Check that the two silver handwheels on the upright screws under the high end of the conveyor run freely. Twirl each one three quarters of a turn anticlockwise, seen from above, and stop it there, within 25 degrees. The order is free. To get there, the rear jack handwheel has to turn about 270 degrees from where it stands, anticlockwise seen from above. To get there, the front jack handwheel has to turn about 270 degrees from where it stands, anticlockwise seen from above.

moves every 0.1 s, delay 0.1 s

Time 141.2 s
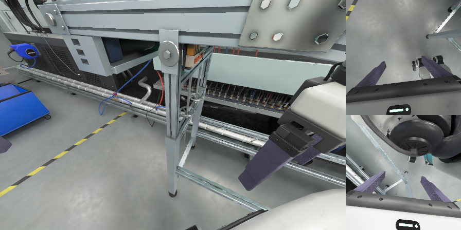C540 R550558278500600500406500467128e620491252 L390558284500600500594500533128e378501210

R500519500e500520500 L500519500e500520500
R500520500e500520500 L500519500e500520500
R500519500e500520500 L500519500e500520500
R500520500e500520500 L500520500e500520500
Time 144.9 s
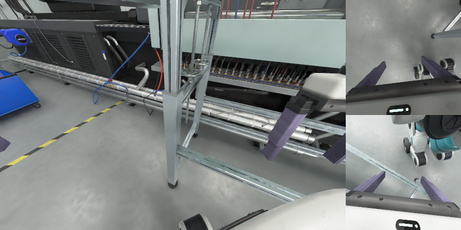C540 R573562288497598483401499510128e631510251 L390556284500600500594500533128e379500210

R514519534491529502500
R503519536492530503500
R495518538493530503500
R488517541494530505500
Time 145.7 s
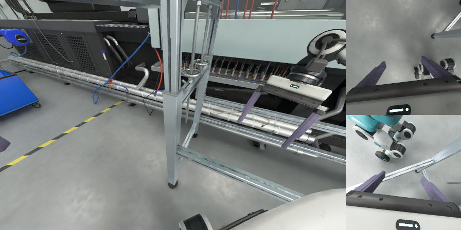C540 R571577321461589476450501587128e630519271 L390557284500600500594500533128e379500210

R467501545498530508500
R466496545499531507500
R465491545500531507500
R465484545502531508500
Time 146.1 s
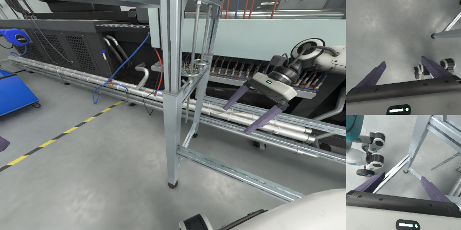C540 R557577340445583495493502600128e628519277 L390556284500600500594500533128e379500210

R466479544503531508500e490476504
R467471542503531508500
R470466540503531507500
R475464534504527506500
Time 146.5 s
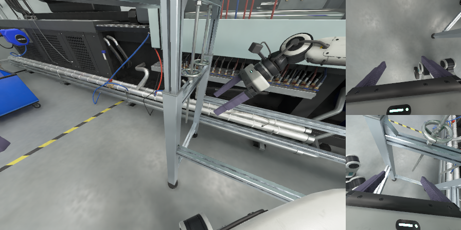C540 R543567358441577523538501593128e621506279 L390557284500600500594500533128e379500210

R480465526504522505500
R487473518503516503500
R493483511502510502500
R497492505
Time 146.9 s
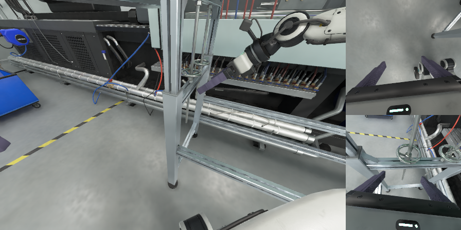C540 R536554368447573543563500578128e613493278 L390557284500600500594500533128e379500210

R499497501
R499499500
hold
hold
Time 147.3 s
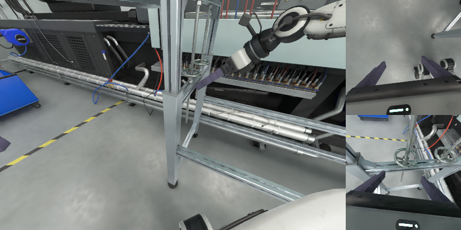C540 R535553369447572545564500576128e613493278 L390557284500600500594500533128e379500210

Re506509502
Re512519506
R500501500e514525508
Re513526508
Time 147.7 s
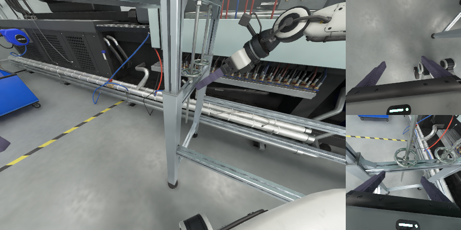C540 R535553369447572545564500577128e617499280 L390557284500600500594500533128e379500210

Re511527509
Re510526508
R500500500e508525508
Re506523508
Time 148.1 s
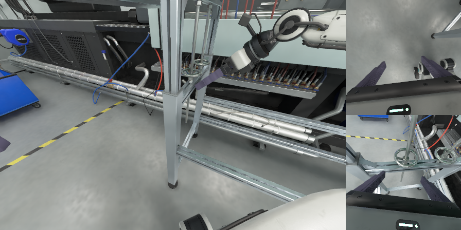C540 R535553369447572545564500576128e622511283 L390557284500600500594500533128e379500210

Re504522508
Re503520507
Re502517506
Re501513505
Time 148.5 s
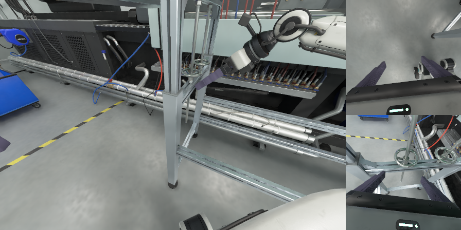C540 R535553369447572545565500576128e623517286 L390557284500600500594500533128e379500210

hold
hold
hold
R495500502500503500500
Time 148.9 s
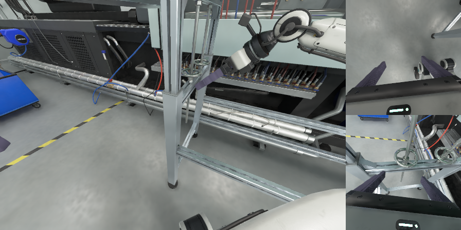C540 R535553369447572545565500576128e623521287 L390557284500600500594500533128e379500210

R488500506500506500500
R480499512500512499500
R476500517499518499500
R475499521499523499500e466466521
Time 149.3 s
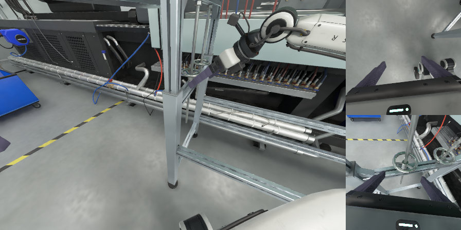C540 R527553374456573553577500564128e616511292 L390557284500600500594500533128e379500210

R479499523499527500500
R485499522500530500500
R492499520500531500500
R498499515500526500500e460481512
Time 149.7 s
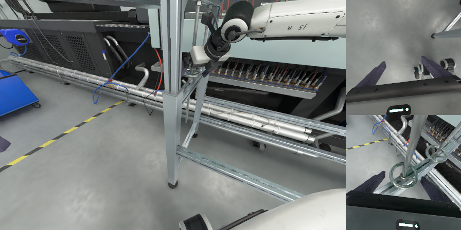C540 R521553382479574564595500531128e602500299 L390557284500600500594500533128e379500210

R501500509500520500489e473493510
R502500504500511500500e486498506
R500500502501504500460e495499502
R501501500500501500460
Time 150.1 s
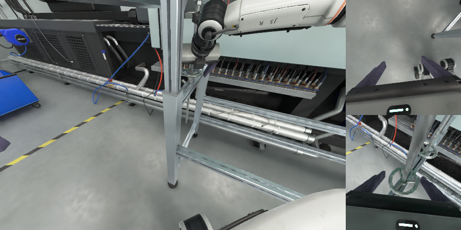C540 R521553386495574568600500507110e588494303 L390557284500600500594500533128e379500210

R500501500500500500476
hold
hold
hold
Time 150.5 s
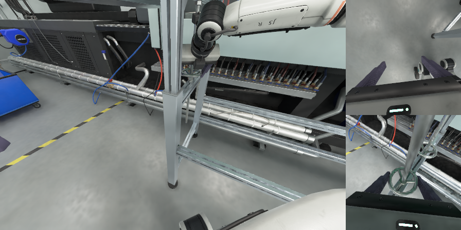C540 R521553386496574567600500506095e588494303 L390557284500600500594500533128e379500210

hold
hold
R498499500500493500500
R496499499500484500500
R495500499500473500500
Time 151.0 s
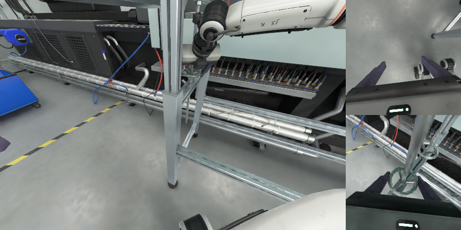C540 R520553386489574566599500517095e592496302 L390557284500600500594500533128e379500210

R493500498500466501500
R493499497500466501500
R494499497500467501500e522529501
R494499496500468502500
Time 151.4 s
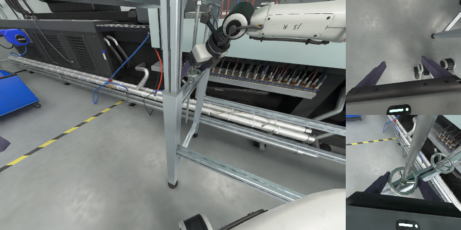C540 R518553385462574555582499558095e602504301 L390557284500600500594500533128e379500210

R495499496500468502500
R495500495499467501500e495509508
R496500494499465501500e485500512
R497500494499463501500e474498517
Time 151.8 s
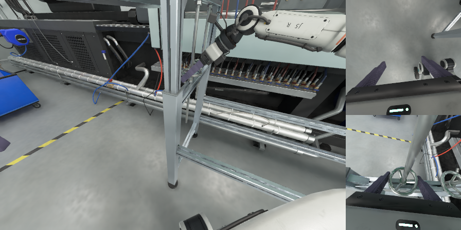C540 R517553383438574526538499593095e602512305 L390557284500600500594500533128e379500210

R498499494499463501500e464502523
R498499495499471500500
R499499497499481500522
R499499498499490500500
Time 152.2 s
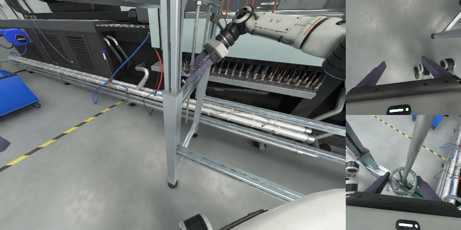C540 R516553381433574499497500600095e592513312 L390557284500600500594500533128e379500210

hold
hold
hold
hold
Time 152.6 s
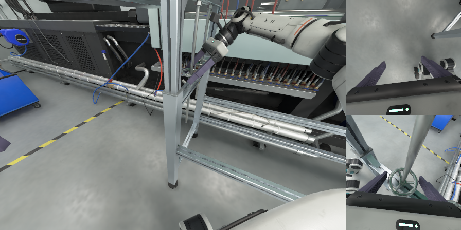C540 R516552381432573495492500600117e587514314 L390557284500600500594500533128e379500210

R501501500500501499500
R501501501500508499500
R501500503500516500500e522488485
R501500505500527500500
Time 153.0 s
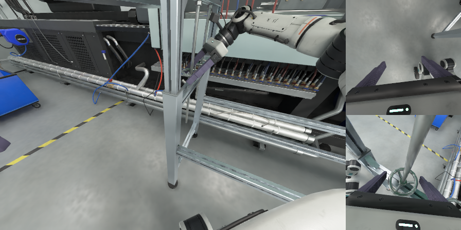C540 R516553381433574503504500600117e592511311 L390557284500600500594500533128e379500210

R502500506500536500500
R503500505500537500500
R503500504500535501500e511476477
R503500504500533500500e498471481
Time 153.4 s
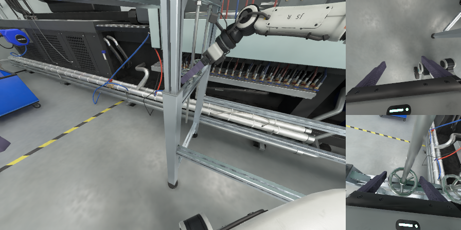C540 R517553383441574533549500587117e601504302 L390557284500600500594500533128e379500210

R503500504500532500500e485464482
R504500504499532500500e477465486
R505500503499532500500e473471490
R505500502500533500500e469476495
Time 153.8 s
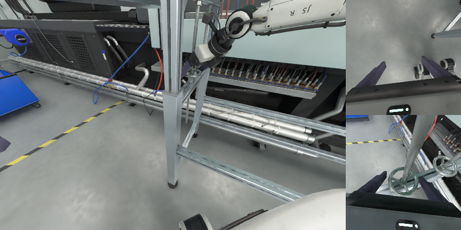C540 R518553385464574556584500554117e596490294 L390557284500600500594500533128e379500210

R505500502500533500500e471487503
R505500502500529500500e481500512
R504500501500522500468e489509515
R502499500500512501500e495507510
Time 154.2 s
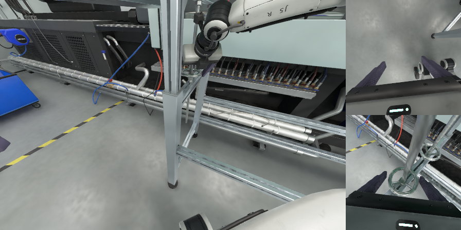C540 R520553386492574567599500513117e585485296 L390557284500600500594500533128e379500210

hold
R500500500500500500500
hold
hold
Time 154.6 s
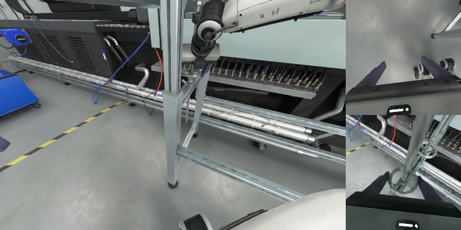C540 R521553386496574567600500506095e584486298 L390557284500600500594500533128e379500210

R499500500500499500500
R498500500500493500500e513509502
R497500500500485500500
R495500499500476500500
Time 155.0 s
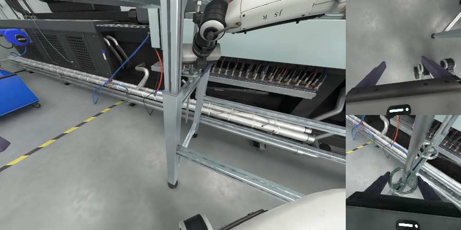C540 R520553386491574567599500513095e586488298 L390557284500600500594500533128e379500210

R494501499500469500500
R494500498500468501500
R494500498500469502500
R494500497500470502500
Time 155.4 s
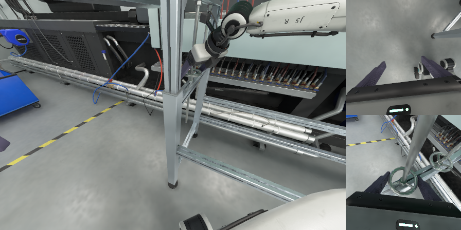C540 R518553385461574554581499559095e601501299 L390556284500600500594500533128e379500210

R494500497500471502500
R495500496500470502500
R495500495499468501500
R496501495499466501500e483509518
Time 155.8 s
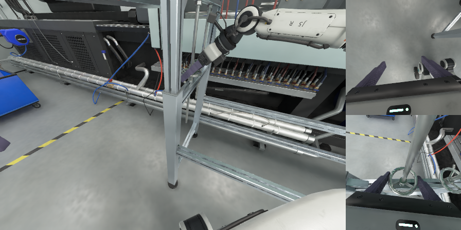C540 R517553383443574535551499586095e605509302 L390556284500600500594500533128e379500210

R496500494499465501500e473502520
R497500494499467500500
R498500495499472500522
R498500497499482500500
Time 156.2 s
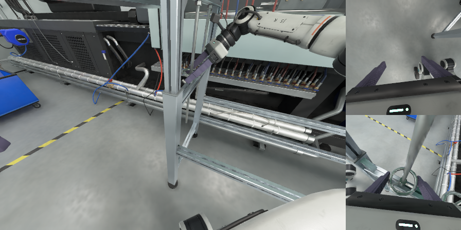C540 R516553381433574503503499600095e595512310 L390557284500600500594500533128e379500210

R499500498499492500500
hold
hold
hold
hold
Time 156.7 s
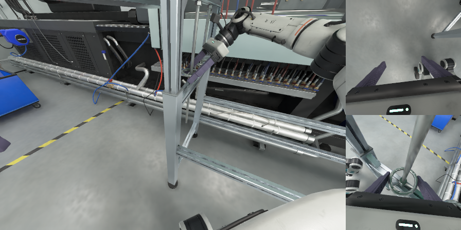C540 R516553381432574495492499600095e588514314 L390557284500600500594500533128e379500210

hold
hold
hold
R500500500
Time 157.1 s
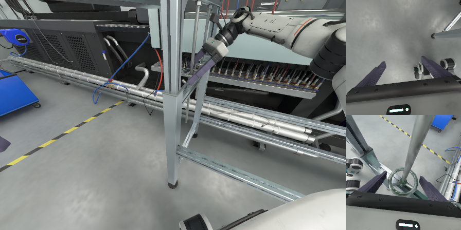C540 R516553380433574494492500600117e587514314 L390557284500600500594500533128e379500210

hold
hold
R500500502500507500500
R501501504500515500500
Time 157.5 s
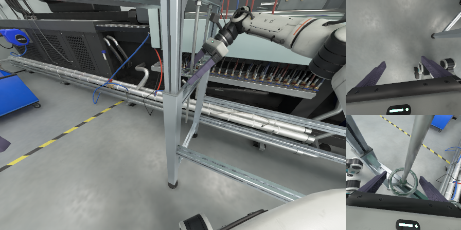C540 R516553381433574497496500600117e589513313 L390557284500600500594500533128e379500210

R502500505500524500500
R501500505500532500500
R501499504500534500500
R502499504500532500500e515482479
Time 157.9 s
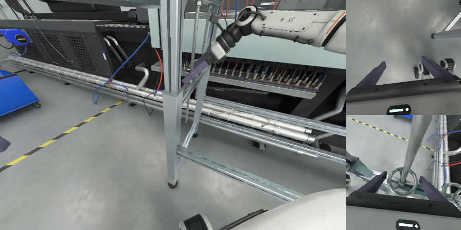C540 R516553383438574526538500592117e601507304 L390557284500600500594500533128e379500210

R503500505500530500500
R503500504500529500500
R503500503500528500500
R504500503499527500500e480469488
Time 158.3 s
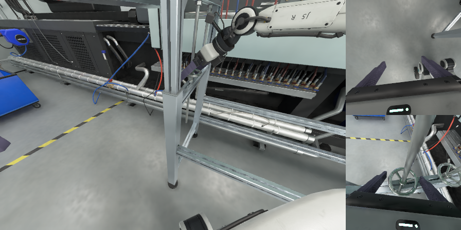C540 R517553385452574548571500571117e601499298 L390557284500600500594500533128e379500210

R504500503499527500500e478475493
R504500502500527500500e477480497
R505500501500528500500e477486501
R505500501500528500500e478494507
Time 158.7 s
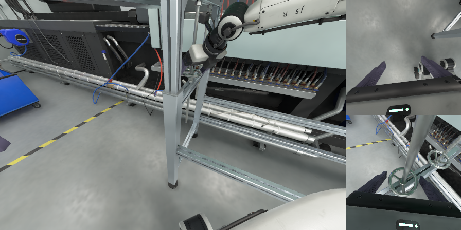C540 R519553386475574563593500537117e592488294 L390557284500600500594500533128e379500210

R503500501500523500500e481499509
R503500501500517500468e486501508
R502500501500509500500
hold
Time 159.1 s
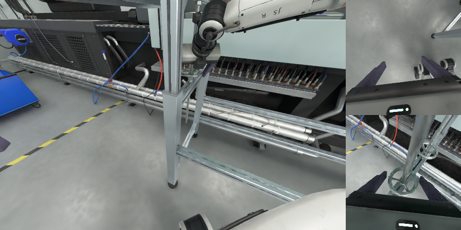C540 R521553386495574567600500507117e584486298 L390557284500600500594500533128e379500210

R500500500
hold
hold
hold
R499501499500494500500e513510504
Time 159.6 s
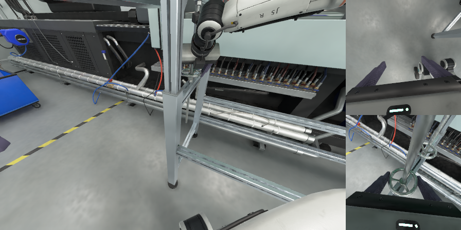C540 R521552386496574567600500507095e583486298 L390557284500600500594500533128e379500210

R497501499500487500500e526521506
R496501499500479500500e534527505
R495501498500472501500e536528502
R495501498500471501500e532526499
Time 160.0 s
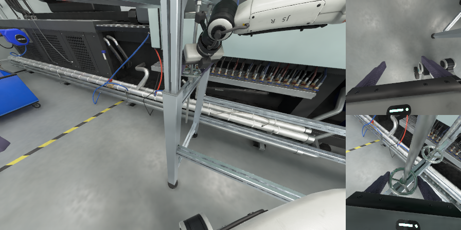C540 R520553386481574565596499529095e592493300 L390557284500600500594500533128e379500210

R495501497500473501500e525526501
R496501497499474501500
R496501497499475502500
R496501497499475502500
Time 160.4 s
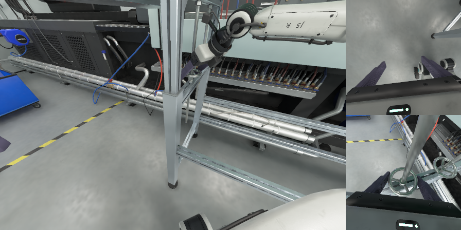C540 R518553385455574550573499568095e604506301 L390557284500600500594500533128e379500210

R497501496499474502500
R497501496499473501500
R498501496499472501500e489507511
R498501495499470501500e480499514
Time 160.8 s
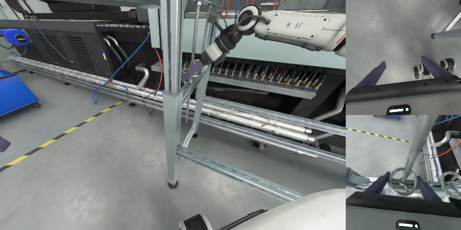C540 R517553383438574527539499592095e603511305 L390557284500600500594500533128e379500210

R499501495499469501500e472498518
R500500496499471500500
R500500497499476500533
R500500498499485500500
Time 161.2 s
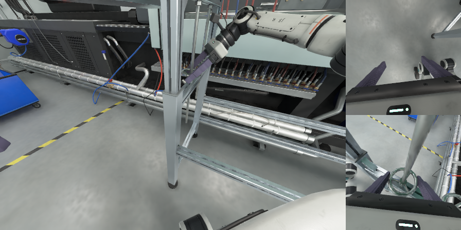C540 R516553381432574499497499600095e590513313 L390557284500600500594500533128e379500210

R500500500499494500500
hold
hold
hold
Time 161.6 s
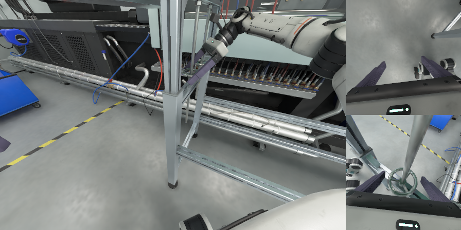C540 R516553381433574495492500600128e587513314 L390557284500600500594500533128e379500210

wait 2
R508500500500502500500
R519500501500506500500
R535499501500512501500e534494480
R547499501500518501500
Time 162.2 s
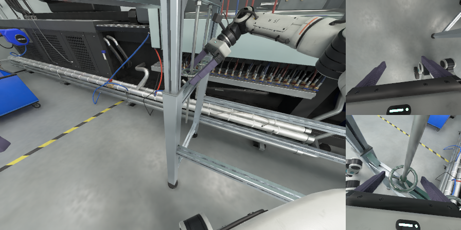C540 R522553381432574499499500600128e595512310 L390557284500600500594500533128e379500210

R552499510500524502500
R550500523501529503500
R539501536501531503500
R525500543501532502500
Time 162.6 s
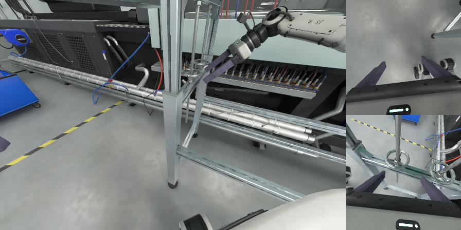C540 R541552386433571522531500595128e609513300 L390557284500600500594500533128e379500210

R508500545501533501500
R496499544502532501500
R489499540502530501500e474477509
R486499534501529501500e467475510
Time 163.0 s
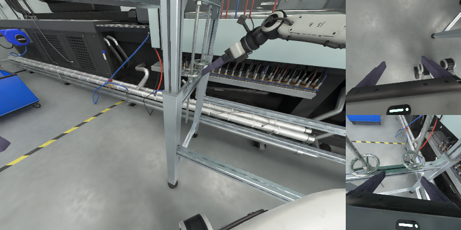C540 R547552405449569552572500570128e607508299 L390557284500600500594500533128e379500210

R485499527501528500500e459471510
R485499523501527499500e454473510
R489499522501527499500e453482512
R493500521501526499500e462500516
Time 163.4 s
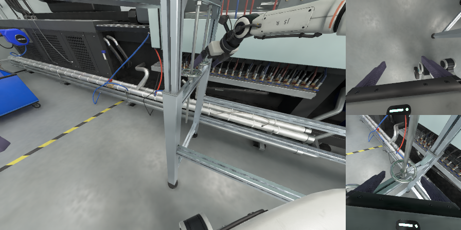C540 R541552417475568569594501534128e591497304 L390557284500600500594500533128e379500210

R497500517501523500500e477514518
R500500512501518500489e487519516
R502499506501511500500e494514510
R501500502501505500460e498506504
